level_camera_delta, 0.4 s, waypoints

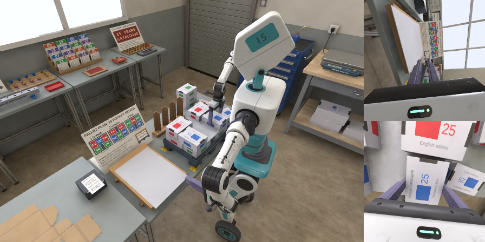R 237 939 1160, 0 100 0, 65 0 76, 111. L 34 967 666, -74 18 64, -14 -98 11, 19. Base. Camera 1122, 0 64 77, 100 0 0

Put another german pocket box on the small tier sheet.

R500500500500500500515 L500500500500500500500 B500500500
